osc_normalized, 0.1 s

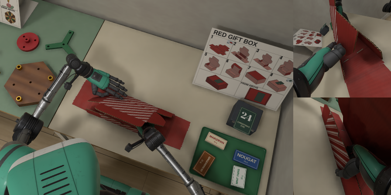R 429 -95 15, 3 2 -100, 73 68 4, 56, tips 16 15 124, 21 87 125, 4 84 125, -12 77 122, -27 79 109. L 541 125 48, 7 -9 -99, 6 99 -9, 49, tips 40 -86 63, 26 -145 94, 4 -154 102, -17 -145 97, -40 -123 85. Base. Camera 91 -219 1226, 38 12 -92, 34 -94 2

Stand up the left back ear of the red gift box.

[0.000, 0.000, 0.000, 0.000, 0.000, 0.000, -0.13, 0.000, 0.000, 0.000, 0.000, 0.000, 0.000, 0.000, 0.000, 0.000, 0.000, 0.000, 0.000, 0.000, 0.000, 0.000, 0.000, 0.000, 0.000, 0.000, 0.000, 0.000, 0.02, 0.000, 0.000, 0.000, 0.003, 0.010, 0.010, 0.000, 0.000, 0.000, 0.000, 0.000, 0.000, 0.000, 0.000, 0.000, 0.000, 0.000, 0.000]
